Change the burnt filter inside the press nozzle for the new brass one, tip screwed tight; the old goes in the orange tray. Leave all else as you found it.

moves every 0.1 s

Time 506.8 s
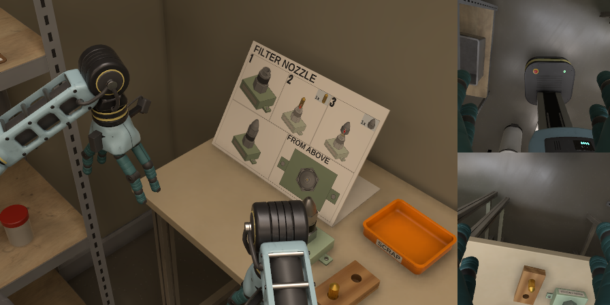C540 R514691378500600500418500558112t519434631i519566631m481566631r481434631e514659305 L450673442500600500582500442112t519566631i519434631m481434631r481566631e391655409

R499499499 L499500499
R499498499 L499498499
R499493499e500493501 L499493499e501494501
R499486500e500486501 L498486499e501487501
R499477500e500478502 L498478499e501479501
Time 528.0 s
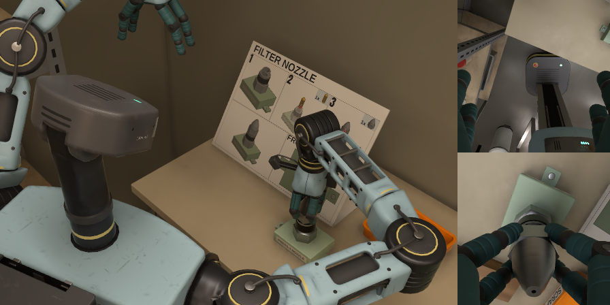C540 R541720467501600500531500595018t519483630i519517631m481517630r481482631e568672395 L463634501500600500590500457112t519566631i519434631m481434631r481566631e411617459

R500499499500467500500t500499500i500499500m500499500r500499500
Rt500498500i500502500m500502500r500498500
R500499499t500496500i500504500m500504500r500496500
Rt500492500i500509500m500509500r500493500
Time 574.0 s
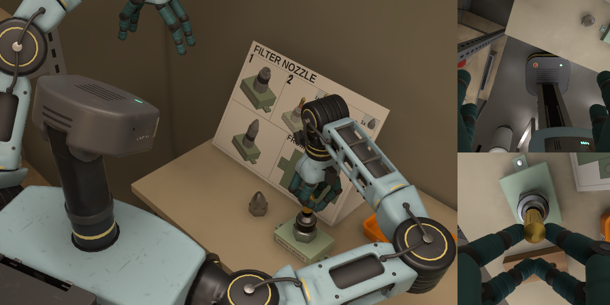C540 R543708462501600501591498541013t518486630i519515631m481505627r481495627e570668391 L464634501500600500590500457112t519566631i519434631m481434631r481566631e411617459

R499506498
R499506499
R499507499
R499507499t500525487i500460471
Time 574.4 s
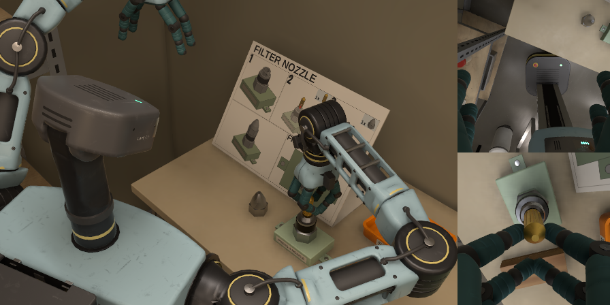C540 R543711462503600503591496541013t518486630i519515631m481505627r481495627e570669391 L464634501500600500590500457112t519566631i519434631m481434631r481566631e411617459

R499507499
R499507499e500500500
R499507499e500500500
R499506499
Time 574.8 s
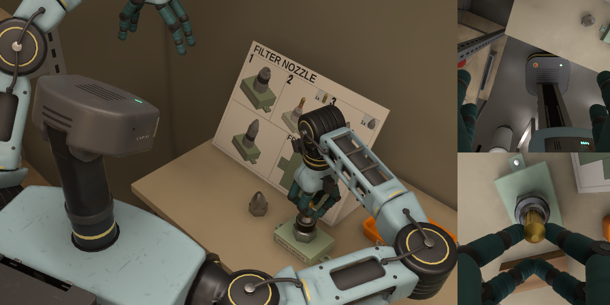C540 R543713462503600503591496541013t518486630i519515630m481505627r481495627e570669390 L464634501500600500590500457112t519566631i519434631m481434631r481566631e411617459

R499506499
R499507499
R499507499
R499507499
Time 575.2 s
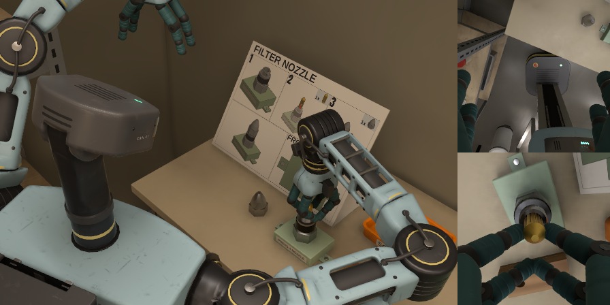C540 R543716462503600503591496541013t518486630i519515630m481505627r481495627e570670390 L464634501500600500590500457112t519566631i519434631m481434631r481566631e411617459

R499507499
R499507499
R499506499
R499506499
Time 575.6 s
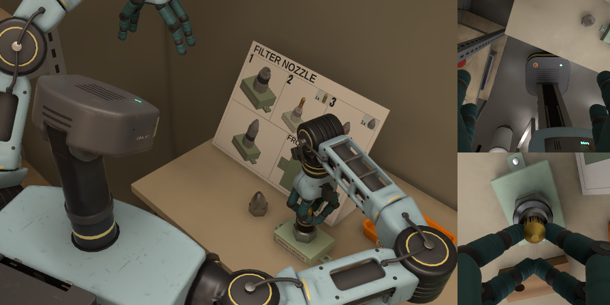C540 R543718462503600503591496541013t518486630i519515630m481505627r481495627e570671390 L464634501500600500590500457112t519566631i519434631m481434631r481566631e411617459

R499506499
R499499499
hold
hold
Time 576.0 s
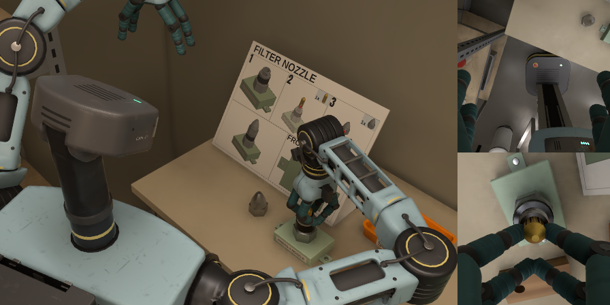C540 R543719462503600503591496541013t518486630i519515631m481505627r481495627e570671390 L463634501500600500590500457112t519566631i519434631m481434631r481566631e411617459

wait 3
Rt500521490i500464476m500476484r500524484
Rt500509496i500483492m500489494r500511494
Rt500499500i500501500m500501500r500499500
Rt500497500i500503500m500503500r500497500
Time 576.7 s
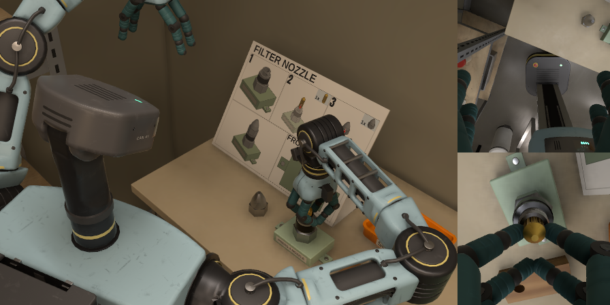C540 R543719462503600503591496541016t518485630i519517631m481506627r481494627e570671390 L464634501500600500590500457112t519566631i519434631m481434631r481566631e411617459

Rt500496500i500505500m500504500r500496500
Rt500489500i500510500m500514502r500486502
Rt500489501i500510500m500515503r500484503
Rt500493501i500506500m500514503r500485503
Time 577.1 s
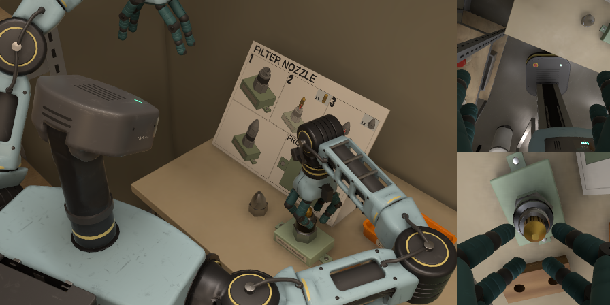C540 R543718462503600503591496541035t518474630i519526631m481518629r481481629e570671390 L463634501500600500590500457112t519566631i519434631m481434631r481566631e411617459

Rm500509502
Rm500506501r500495501
Rr500497501
hold
R499499500t500496500i500504500m500505500r500495500
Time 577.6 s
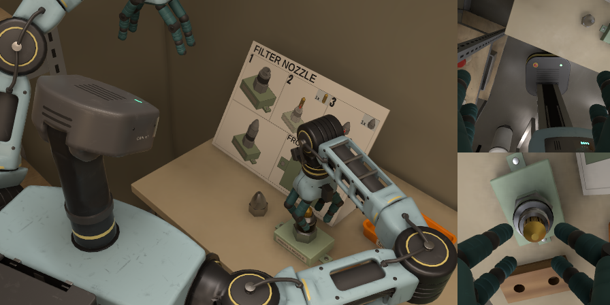C540 R543718462503600503591496541037t518474631i519527631m481526631r481474631e570671390 L464634501500600500590500457112t519566631i519434631m481434631r481566631e411617459

R499491500t500493500i500506500m500507500r500493500
R499480500i500506500r500493500
R495472504500496500500
R489470510500492500500
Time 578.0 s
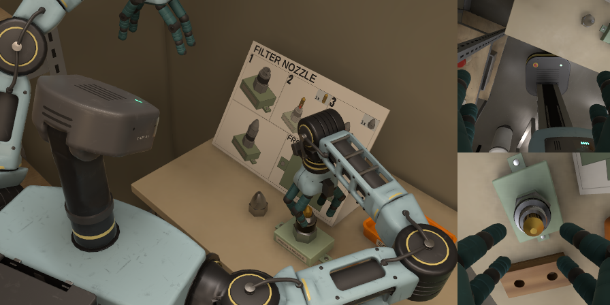C540 R543714462503600503591496541049t518467631i519532631m481532631r481468631e570670390 L464634501500600500590500457112t519566631i519434631m481434631r481566631e411617459

R480479520499486500500
R472490530499481500500
R466503537498478500500
R464512540499476500500
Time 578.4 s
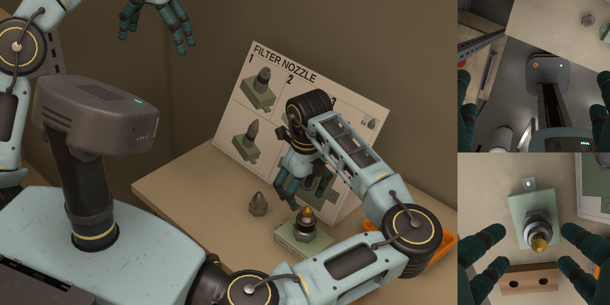C540 R536709470502600502582497557050t518467631i519533631m481532631r481467631e566668401 L464634501500600500590500457112t519566631i519434631m481434631r481566631e411617459

R463519540499476500500
R463523539500475501500
R464527538500476501500
R466530537500476501500
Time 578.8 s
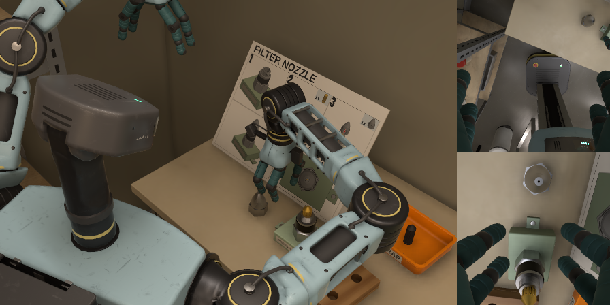C540 R525716484501600500564499577050t518467631i519533631m481532631r481467631e557670414 L463634501500600500590500457112t519566631i519434631m481434631r481566631e411617459

R472529530500480500500
R479525523501484500500
R487517513501490500500
hold
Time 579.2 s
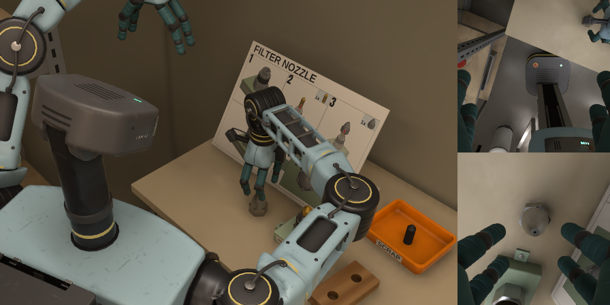C540 R517724492500600500548500588050t518467631i519533631m481532631r481467631e549673422 L463634502500600500590500457112t519566631i519434631m481434631r481566631e411617459

hold
hold
hold
hold
hold
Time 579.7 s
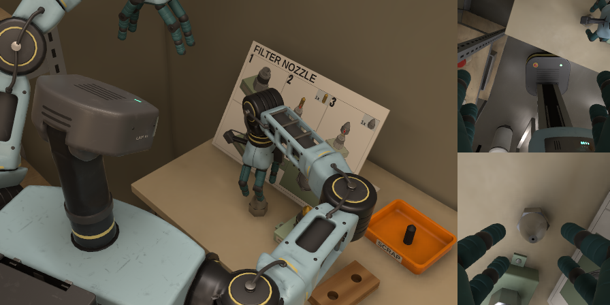C540 R517725493500600500547500589050t518467631i519533631m481532631r481467631e548673423 L463634501500600500590500457112t519566631i519434631m481434631r481566631e411617459

R500506499500499500500t500501500i500499500m500499500r500501500
R500514498500498500500t500508499i500487498m500487498r500513498
R500526498500497500500t500504500i500496500m500497500r500504500
R500534498t500510498i500485497m500485497r500515497
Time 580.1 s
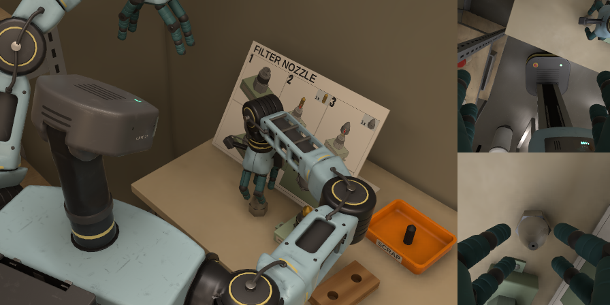C540 R517729493500600500545500589038t518472630i519526630m481526630r481474630e548675423 L463634501500600500590500457112t519566631i519434631m481434631r481566631e411617459

R499537498t500499501i500503501m500503501r500497501
R499535499
R499526499
R500517499
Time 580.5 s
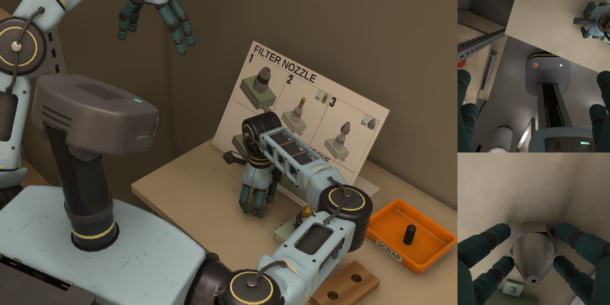C540 R517741493500600500544500590041t518471631i519528631m481528631r481472631e547680423 L463634502500600500590500457112t519566631i519434631m481434631r481566631e411617459

R500509499
hold
hold
Rt500506500i500495500m500495500r500505500
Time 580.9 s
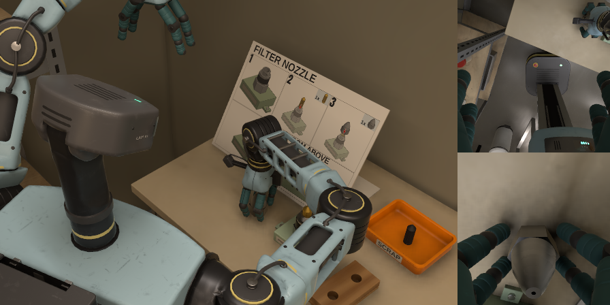C540 R517743493500600500544500590042t518471631i519529631m481528631r481471631e547681423 L463634501500600500590500457112t519566631i519434631m481434631r481566631e411617459

hold
Rt500506500i500495500r500505500
Rt500506500i500495500m500495500r500505500
Rt500506500i500495500m500495500r500505500
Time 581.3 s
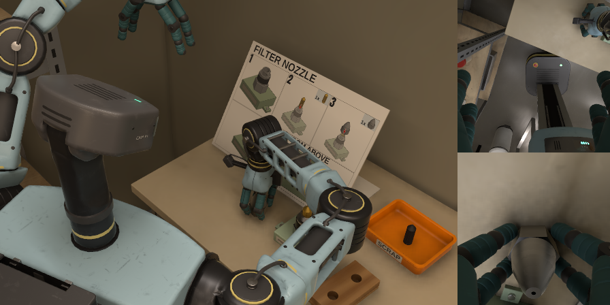C540 R517743493500600500544500590028t518479631i519523631m481523631r481477631e547681423 L463634501500600500590500457112t519566631i519434631m481434631r481566631e411617459

Rt500506500i500495500r500505500
Rt500501499i500495500m500495500r500505500
Ri500499500m500501500r500505500
Rt500507498i500492498m500492498r500508498
Rt500518493i500477490m500477490r500523490
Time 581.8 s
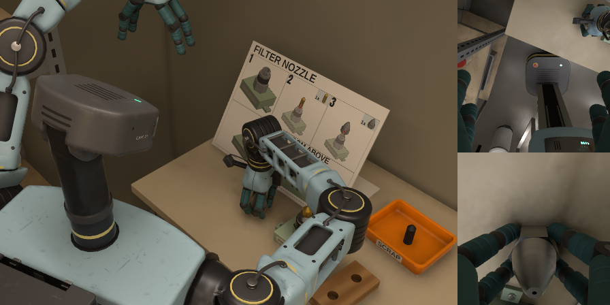C540 R517742493500600500544500590024t518480631i519520631m481521631r481481632e547681423 L463634501500600500590500457112t519566631i519434631m481434631r481566631e411617459

Rt500524490i500468484m500468484r500530484
Rt500521491
Rm500470485
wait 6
R500493498
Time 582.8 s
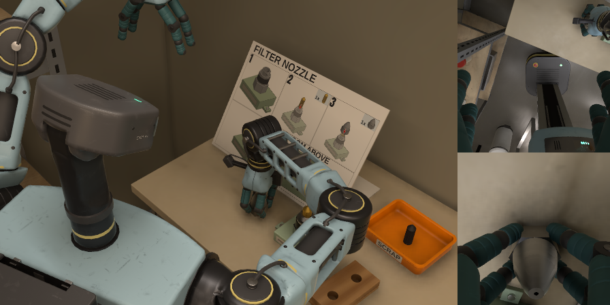C540 R517743493500600500544500590020t519483630i519519631m481519631r481483630e547681423 L463634501500600500590500457112t519566631i519434631m481434631r481566631e411617459

R501485497500499500500
R505470493500496500500
R510458488500493500500
R517448481500490500500t500522490i500465481m500466482r500531483
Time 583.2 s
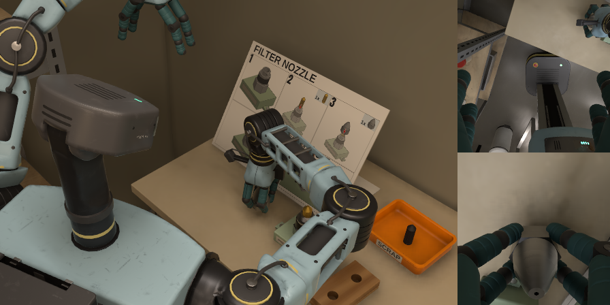C540 R518736491500600501541499591020t519483630i519519631m481519631r481483630e550678421 L463634502500600500590500457112t519566631i519434631m481434631r481566631e411617459

R522444475500488500500t500525488i500462477m500463478r500535479
R527443471500486500500t499527486i500459473m500460474r500538475
R529444467499485500500t499527486
R532447465499484500500
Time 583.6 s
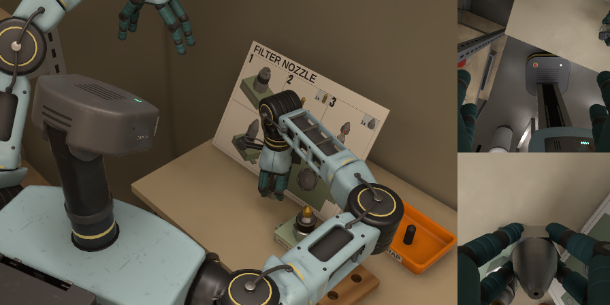C540 R526718483500600501528499596019t519484630i519519631m481518630r481483630e558671413 L463634501500600500590500457112t519566631i519434631m481434631r481566631e411617459

R534451463499484500500
R534462462499484500500
R533476464499485500500
R526498471499487499500
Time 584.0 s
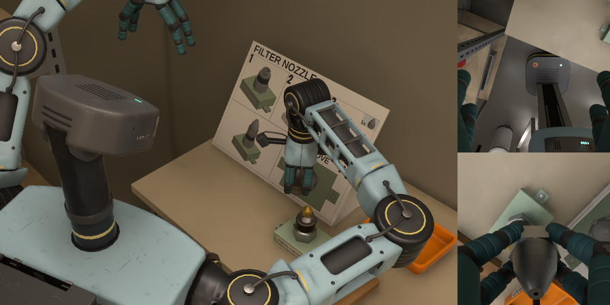C540 R536705472500600502511498599019t519484630i519519631m481518630r481483630e565667402 L463634501500600500590500457112t519566631i519434631m481434631r481566631e411617459

R518516479499490499500
R510526488
R504527494499497500500e504508492
R501521497
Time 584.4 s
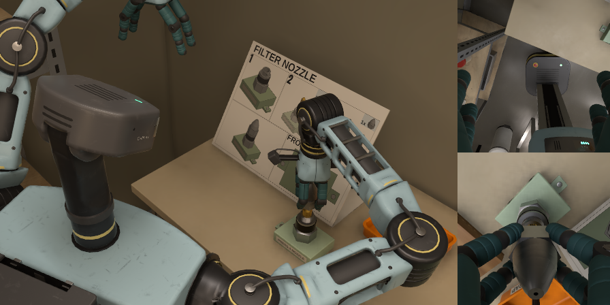C540 R541712467500600501502499600019t519484630i519519631m481518630r481483630e568670396 L464634501500600500590500457112t519566631i519434631m481434631r481566631e411617459

R499514498
R499507499
hold
hold
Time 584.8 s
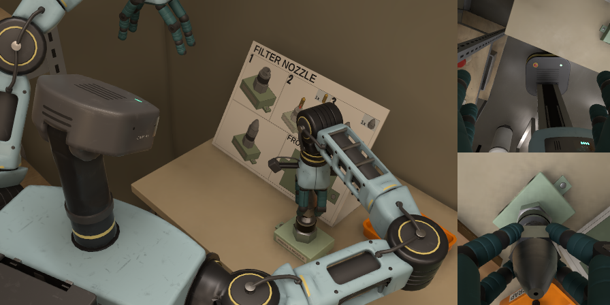C540 R541716466500600501502499600019t519484630i519519631m481518630r481483630e568670395 L464634501500600500590500457112t519566631i519434631m481434631r481566631e411616459

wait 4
R498499499
hold
hold
hold
R499500499
R498502498
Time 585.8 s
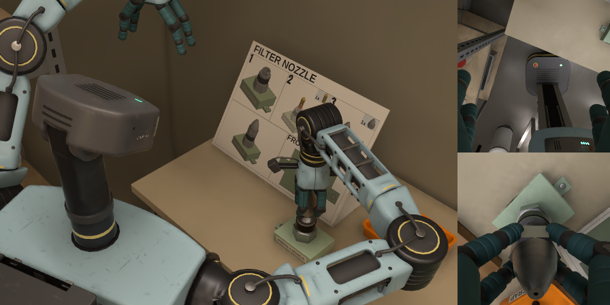C540 R541716467500600501502499600019t519484630i519519631m481518630r481483630e568671395 L464634501500600500590500457112t519566631i519434631m481434631r481566631e411616459

R498504498
R499505498
R499506499
R499506499
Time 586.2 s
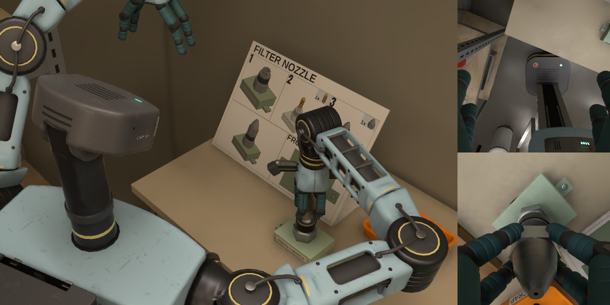C540 R541717466500600501502499600019t519484630i519519631m481518630r481483630e569671395 L464634501500600500590500457112t519566631i519434631m481434631r481566631e411616459

R499506499
R499506499t499526487i501459473m501461474r501538475
R499506499
R498507499
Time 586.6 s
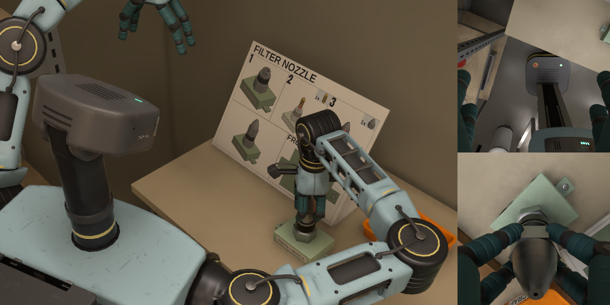C540 R541719466500600501502499600019t519484630i519518631m481518630r481483630e569672395 L464634501500600500590500457112t519566631i519434631m481434631r481566631e411616459

R499499499i501459473m501461475r501538475
Ri501460473m501461474r501538475
Ri501460473m501461474r501538475
Ri501460473m501461474r501538475
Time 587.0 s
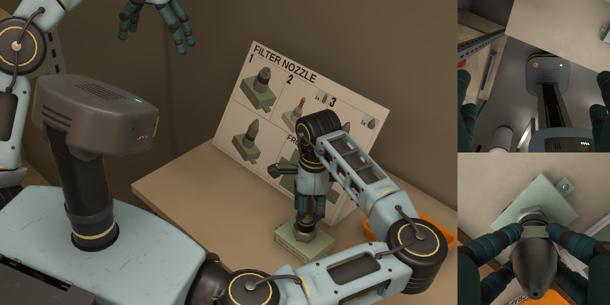C540 R541719466500600501502499600019t519484630i519518631m481518630r481483630e569672395 L464634502500600500590500457112t519566631i519434631m481434631r481566631e411617459

Ri501460473m501461474r501538475
Ri501460473m501461474r501538475
R498499499500501500500i501459473m501461474r501538475
R498499500500509500500i501459473m501461474r501538475
R499499500499519500500i501460473m501461474r501538475
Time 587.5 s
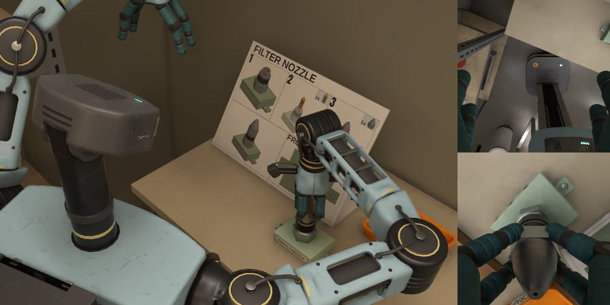C540 R541719466500600500506500600019t519484630i519518631m481518630r481483630e569672395 L464634501500600500590500457112t519566631i519434631m481434631r481566631e411616459

R499499500499537500500i501460473m501461474r501538475
R499499500500553500500i501460473m501461474r501538475
R499499500500565500500i501460473m501461474r501538475
R499499500500570500500i501460473m501461474r501538475
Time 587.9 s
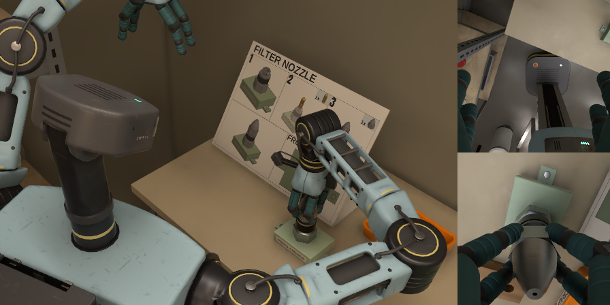C540 R541719466500600500559500581019t519483630i519518630m481518630r481483630e568672395 L463634501500600500590500457112t519566631i519434631m481434631r481566631e411616459

R499499500500572500500i501460473m501461474r502538475
R499499500500572500500i501460473m502461474r502538475
R499499500500573500500i502460473m502461474r502538475e500499501
R499499499500573500500i502460473m502461474r502538475
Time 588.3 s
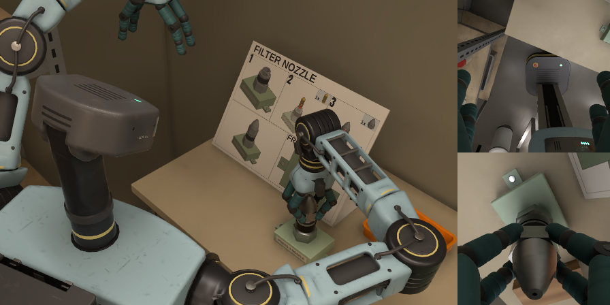C540 R541720467500600500599500515019t519483630i519518630m481518630r481483630e568673395 L463634501500600500590500457112t519566631i519434631m481434631r481566631e411616459

R499499499500573500500i502460473m502461474r502538475
R499499499500573500500i502460473m502461474r502538475
R499499499500572500500i502460473m502461474r502538475
R499499499500572500500t499526488i502460473m502461474r502538475e500499501
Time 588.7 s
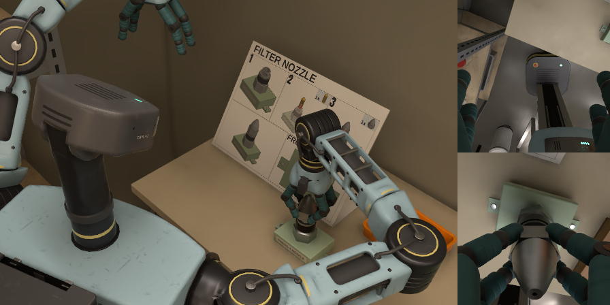C540 R541720467500600500580500439019t519483630i519518630m481518630r481483630e568673395 L463634501500600500590500457112t519566631i519434631m481434631r481566631e411616459

R499499499500572500500i502460473m502461474r502538475
R499499499500573500500i502460473m502461474r502538475
R499499499500573500500i502460473m502461474r502538475
R499499499500573500500i502460473m502461474r502538475
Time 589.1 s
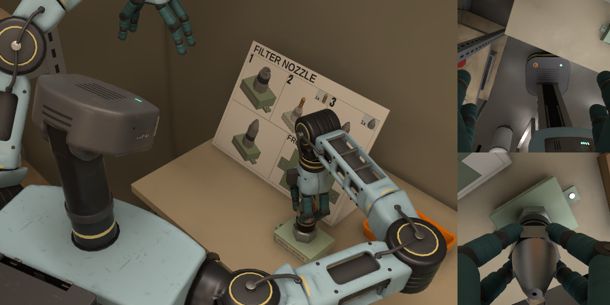C540 R541720467500600500512500401019t519483631i519518630m481518630r481483630e568672395 L464634501500600500590500457112t519566631i519434631m481434631r481566631e411616459

R499499499500573500500i502460473m502461474r502538475e500498501
R499499499500573500500i502460473m502461474r502538475
R499499499500572500500i502460473m502461474r502538475
R498499499500572501500i502460473m502461474r502538475
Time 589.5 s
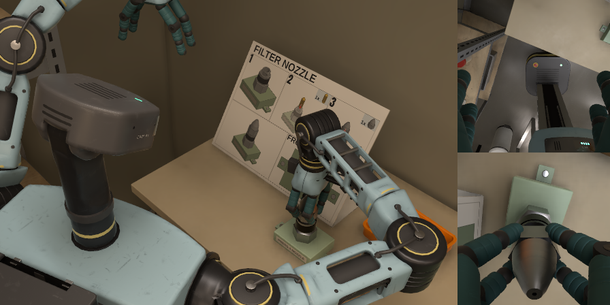C540 R541720467500600500445500416019t519483631i519518630m481518630r481483630e568672395 L464634501500600500590500457112t519566631i519434631m481434631r481566631e411616459

R498499499500572501500i502460473m502461474r502538475
R498499499500573500500i502460473m502461474r502538475
R498499499500573500500i502460473m502461474r502538475e501499501
R498499499500573500500i502460473m502461474r502538475
